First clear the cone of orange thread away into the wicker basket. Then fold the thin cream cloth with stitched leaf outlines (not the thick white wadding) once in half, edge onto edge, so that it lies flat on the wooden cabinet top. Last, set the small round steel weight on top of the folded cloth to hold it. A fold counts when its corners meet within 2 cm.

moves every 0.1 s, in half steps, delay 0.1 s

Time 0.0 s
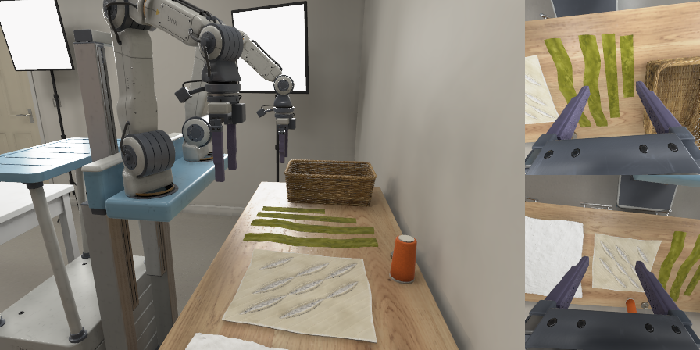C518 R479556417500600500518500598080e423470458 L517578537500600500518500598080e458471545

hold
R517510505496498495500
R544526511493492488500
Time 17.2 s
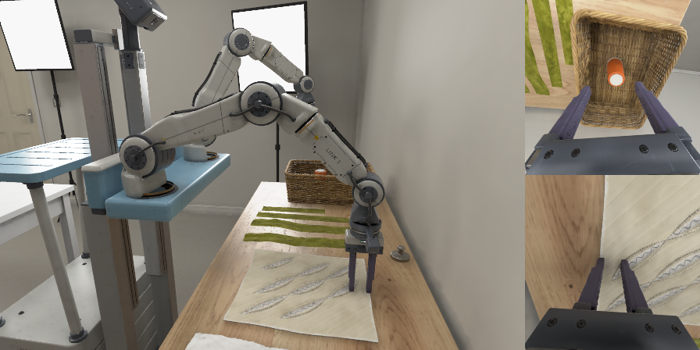C518 R555630421500600500402500519026e500521436 L549578582516599501495500600076e479479560

R494506502500500500494
R493508501
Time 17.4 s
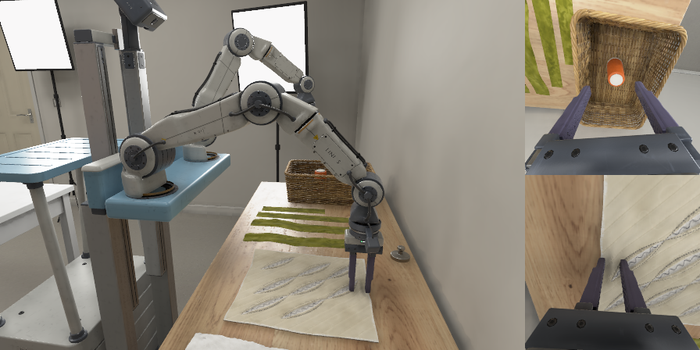C518 R555630421500600500402500519021e500521436 L549578582516599501495500600076e479479560

R494508502500500500495
R491506502
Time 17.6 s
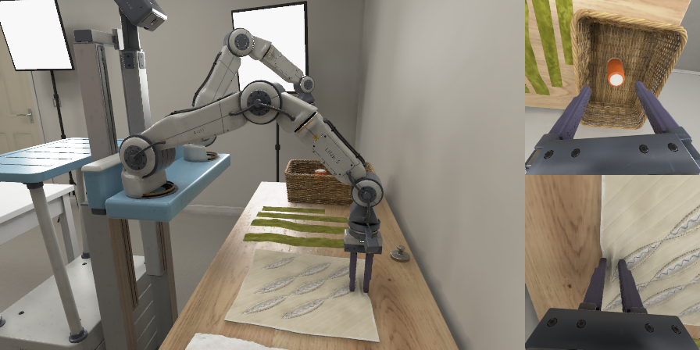C518 R555630421500600500402500519020e500520436 L549578582516599501495500600076e478479560

R491506502500500500494
R488508502
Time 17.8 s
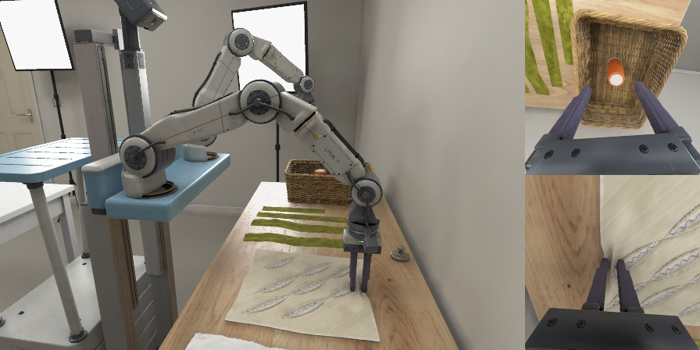C518 R554630422500600500402500519010e499520436 L549578582516599501495500600076e478479560

R488508502500500500495
R487508503
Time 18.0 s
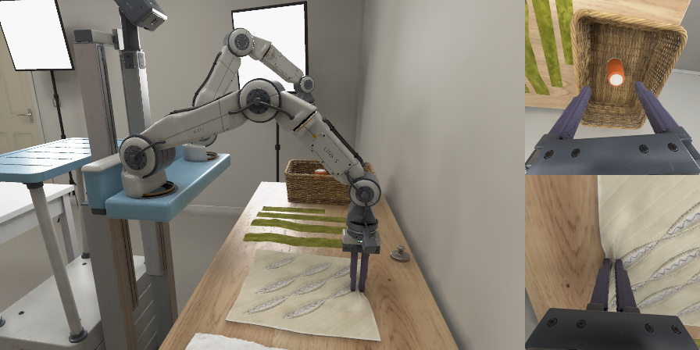C518 R554630422501600500402501519004e499519436 L549578582516599501495500600076e478479560

R487508503
hold
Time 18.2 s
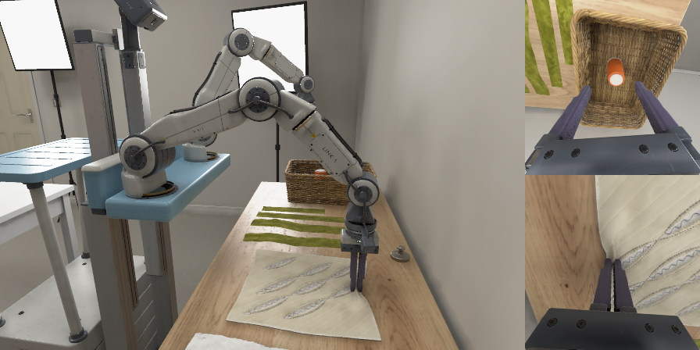C518 R553630422501600500402501519004e499519436 L549578582516599501495500600076e478479560

R491508502
hold
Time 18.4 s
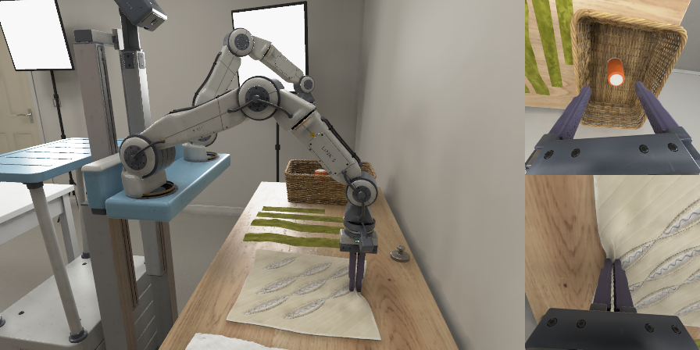C518 R552630422501600500402501519004e499518436 L549578582516599501495500600076e478479560

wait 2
R485484504
R474462506502502499500
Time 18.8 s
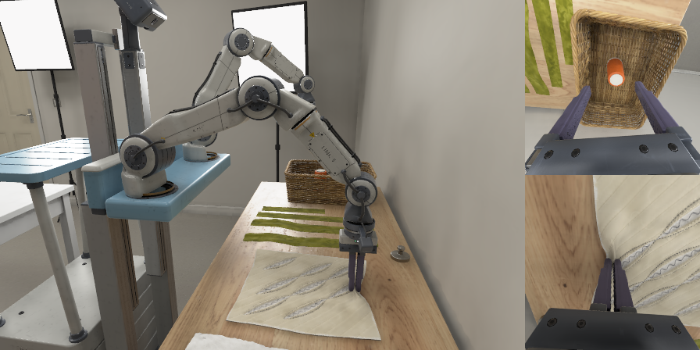C518 R552630422501600500402501519004e499518436 L549578582516599501495500600076e478479560

R461440508500502497500
R448430511
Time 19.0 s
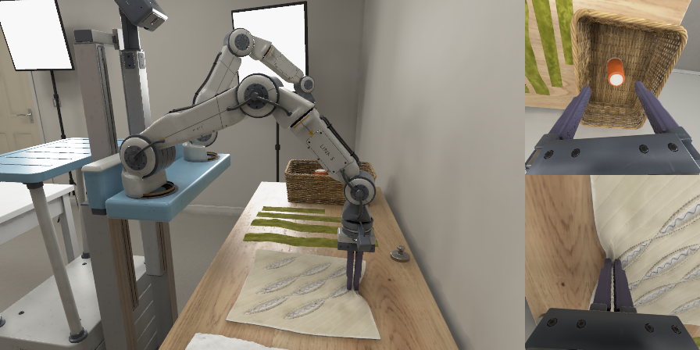C518 R551629422501600500402501519004e497516437 L549578582516599501495500600076e478479560

R433434515500500497500
R420444518500500497500
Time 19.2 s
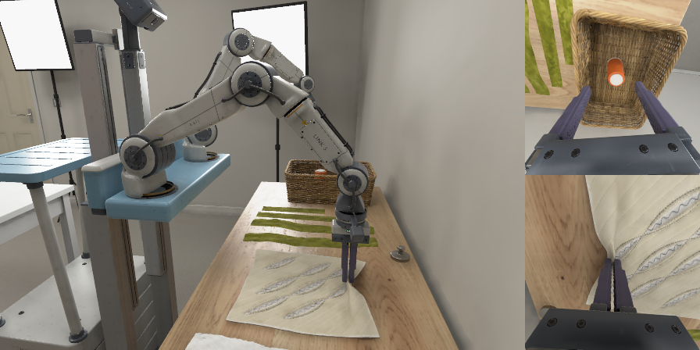C518 R547623423502600500402502519004e494509437 L549578582516599501495500600076e478479560

R411458520499500496500
R404474521
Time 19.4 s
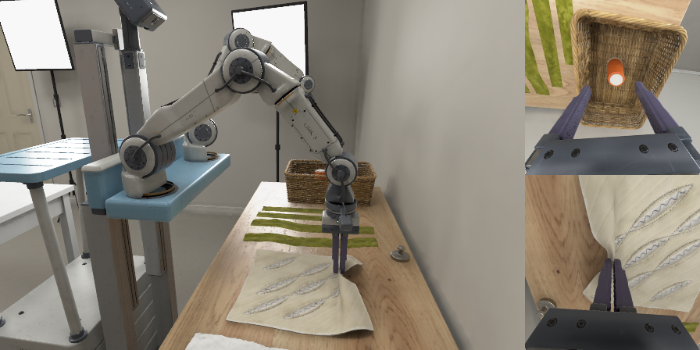C518 R543619424503600500402503519004e489502438 L549578582516599501495500600076e478479560

R402486522498500497500
R399498521
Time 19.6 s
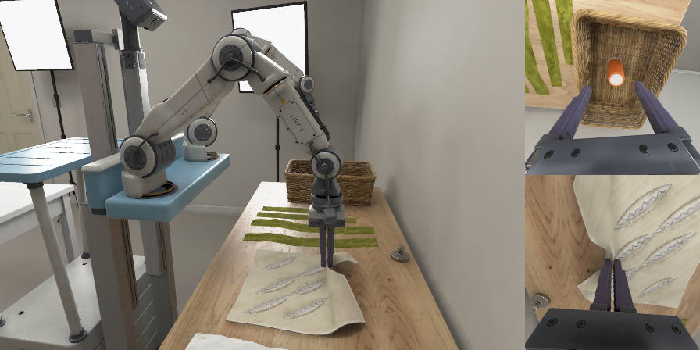C518 R534616426505600500402504519004e485497439 L549578582516599501495500600076e478479560

R401508523498502497500
R401516523
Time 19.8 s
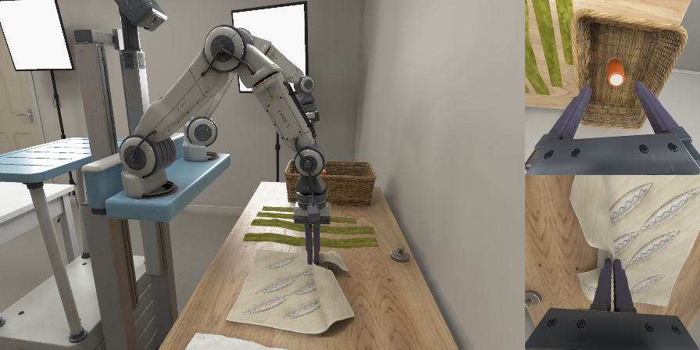C518 R528615427505600499402505519004e481492440 L549578582516599501495500600076e478479560

R402524522500500497500
R404530521500500497500
